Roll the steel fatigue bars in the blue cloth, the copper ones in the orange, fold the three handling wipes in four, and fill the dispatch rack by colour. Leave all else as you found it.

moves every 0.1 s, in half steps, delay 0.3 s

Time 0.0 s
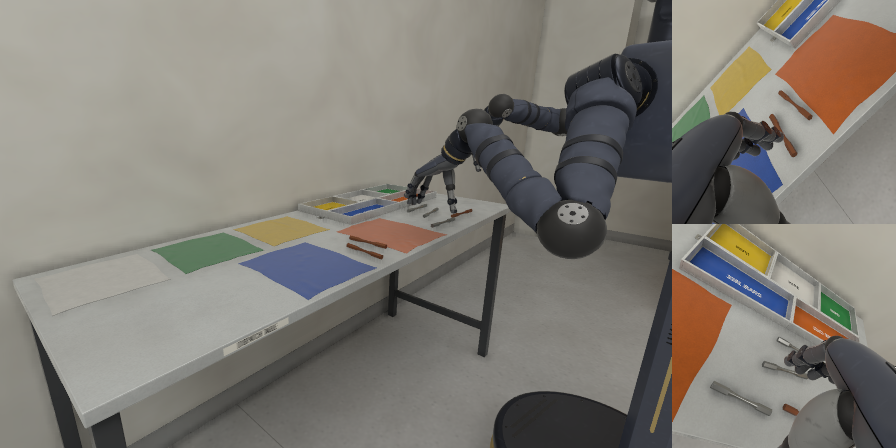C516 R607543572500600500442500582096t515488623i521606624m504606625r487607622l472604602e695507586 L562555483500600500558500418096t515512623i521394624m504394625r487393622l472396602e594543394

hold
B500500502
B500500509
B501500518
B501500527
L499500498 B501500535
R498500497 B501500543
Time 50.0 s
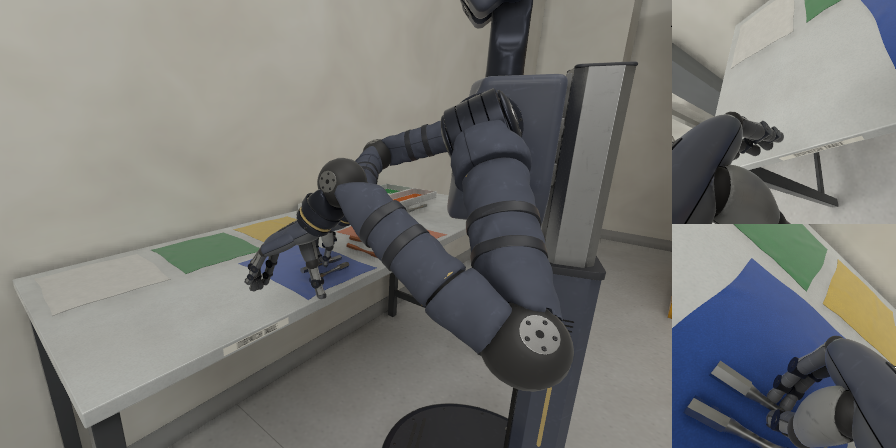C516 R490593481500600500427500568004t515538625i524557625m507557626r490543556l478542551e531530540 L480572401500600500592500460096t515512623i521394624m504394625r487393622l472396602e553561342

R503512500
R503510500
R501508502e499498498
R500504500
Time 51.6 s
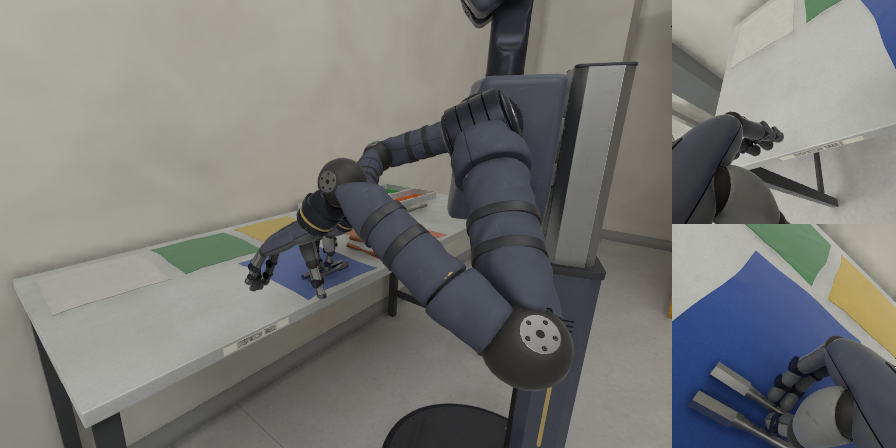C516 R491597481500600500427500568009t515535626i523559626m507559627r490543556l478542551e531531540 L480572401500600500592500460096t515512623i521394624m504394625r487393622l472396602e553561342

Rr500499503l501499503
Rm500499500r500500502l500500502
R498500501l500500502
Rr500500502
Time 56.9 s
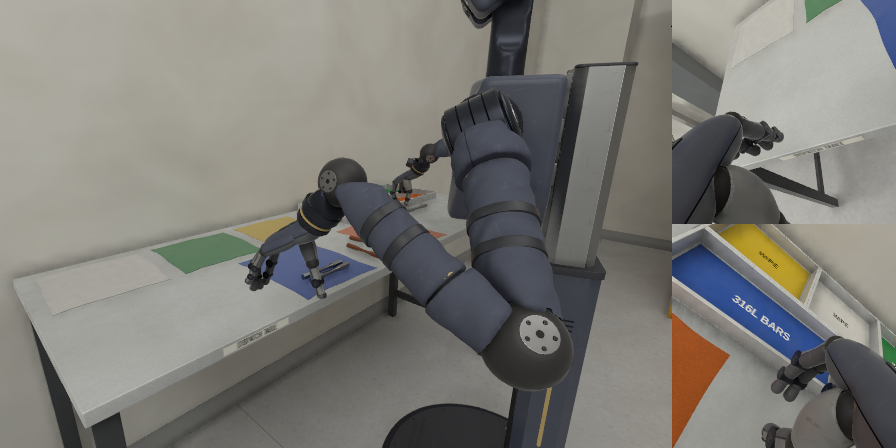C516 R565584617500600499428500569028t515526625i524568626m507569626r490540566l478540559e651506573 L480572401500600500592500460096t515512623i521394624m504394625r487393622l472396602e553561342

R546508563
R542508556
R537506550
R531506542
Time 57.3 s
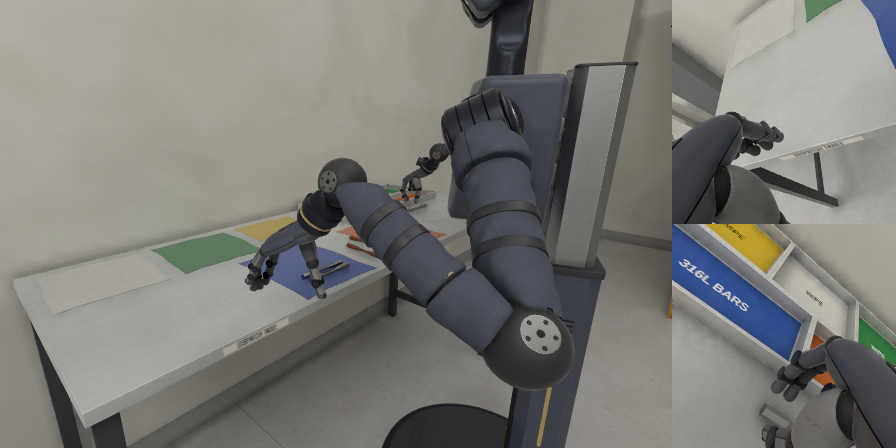C516 R577585633500600500428500570028t515526625i524568626m507569626r490540566l478540559e653504572 L480572401500600500592500460096t515512623i521394624m504394625r487393622l472396602e553561342

R522508533
R516510525
R510516517
R507522510
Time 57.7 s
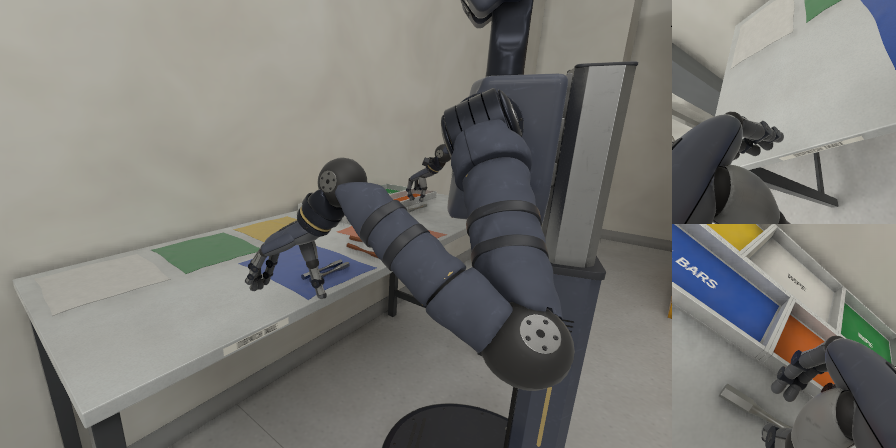C516 R585587643500600500428500570028t515526625i524568626m507569626r490540566l478540559e651505573 L480572401500600500592500460096t515512623i521394624m504394625r487393622l472396602e553561342

R503524508
R502524506
R502514503
hold
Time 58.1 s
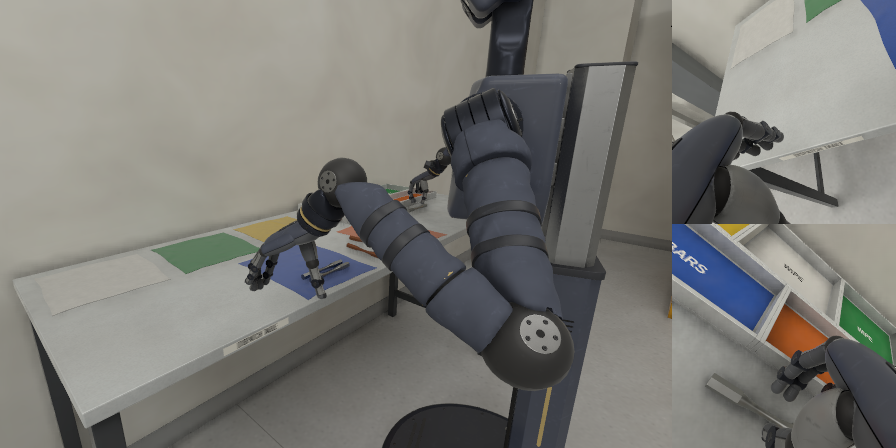C516 R587591646500600500428500570028t515526625i524568626m507569626r490540566l478540559e649506575 L480572401500600500592500460096t515512623i521394624m504394625r487393622l472396602e553561342

R500500500
hold
hold
R500504500
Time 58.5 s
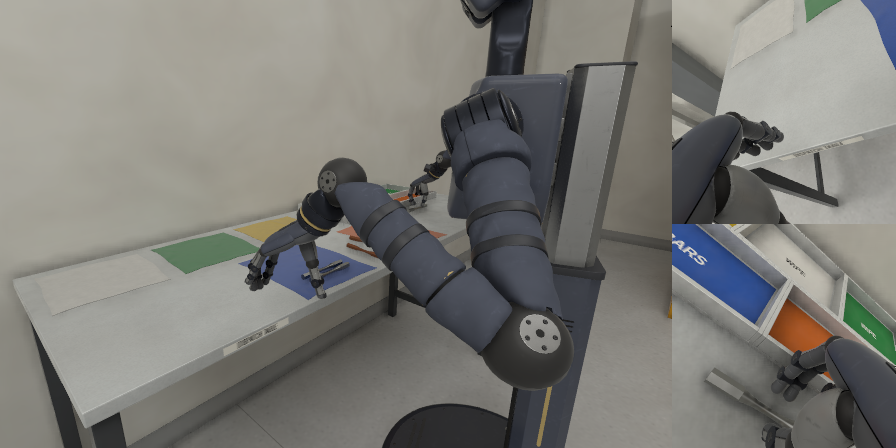C516 R587593647500600500428500570028t515526625i524568626m507569626r490540566l478540559e647507576 L480572401500600500592500460096t515512623i521394624m504394625r487393622l472396602e553561342

R500508500
R500512500
R500512500
R500512500
R500510500
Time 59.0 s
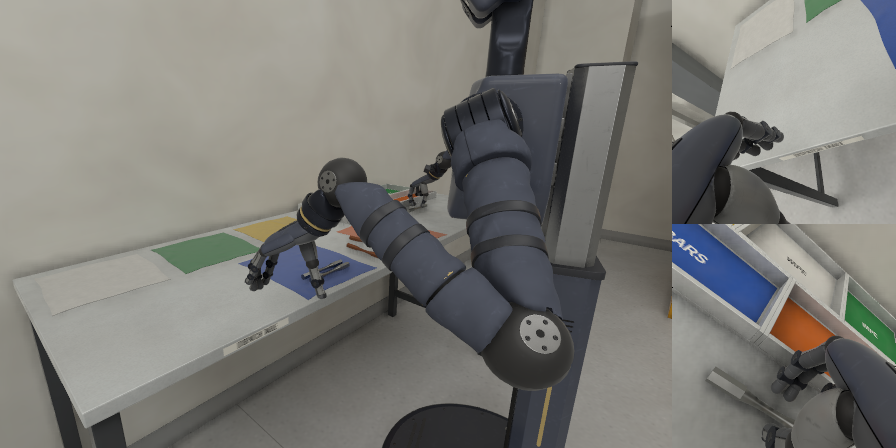C516 R587594647500600500428500570028t515526625i524568626m507569626r490540566l478540559e646507576 L480572401500600500592500460096t515512623i521394624m504394625r487393622l472396602e553561342

hold
hold
R500500500
hold
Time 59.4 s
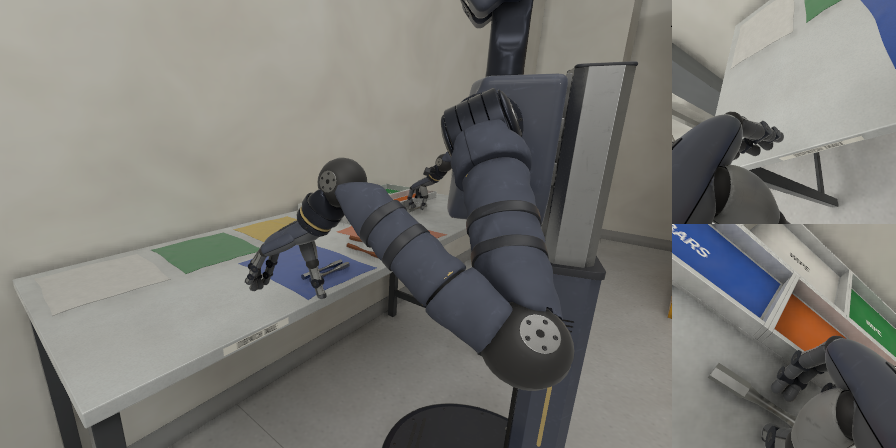C516 R587597647500600500428500570028t515526625i524568626m507569626r490540566l478540559e645507577 L480572401500600500592500460096t515512623i521394624m504394625r487393622l472396602e553561342

Rt500506500i500495500m500495500
Rt500507500i500494500m500494500
Rt500507500i500494500m500494500
Rt500506500i500494500m500494500
Rt500505500i500494500m500494500
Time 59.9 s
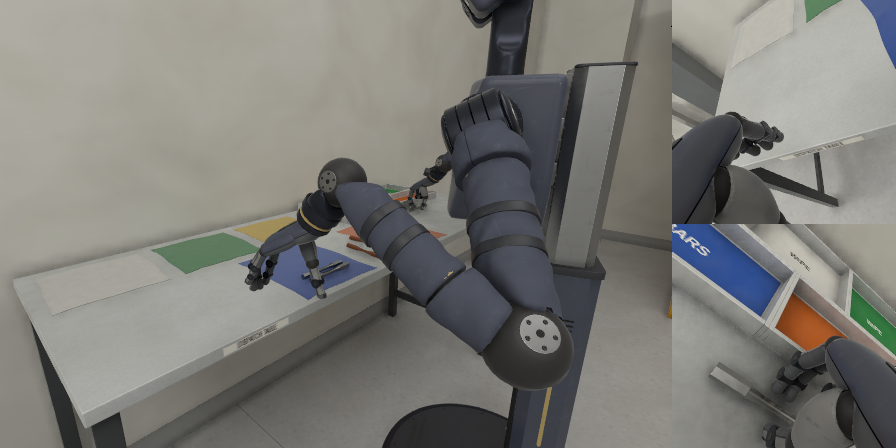C516 R587597647500600500428500570023t515528625i524566626m507566626r490540566l478540559e645507577 L480572401500600500592500460096t515512623i521394624m504394625r487393622l472396602e553561342

Rt500505500i500494500m500494500
Rt500505500i500494500m500494500
Rt500501499i500498499m500498499
Rt501508497i499496498m499497498r500500499l501500499
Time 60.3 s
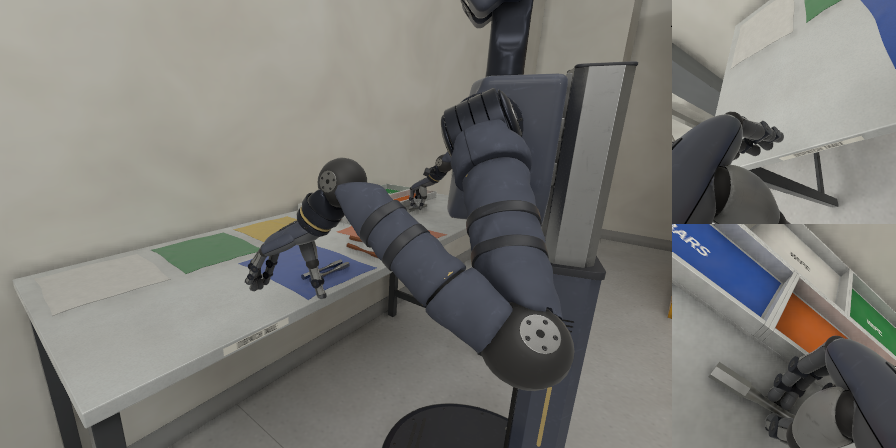C516 R587597647500600500428500570008t515535625i524558626m507559626r490540566l478540559e645507577 L480572401500600500592500460096t515512623i521394624m504394625r487393622l472396602e553561342

Rt502515494i498494497m499494496r500500497l501500498
Rt502519493i498492497m499492496l501500497
Ri498491497r500500497
Rt502517494r500500497l500500498
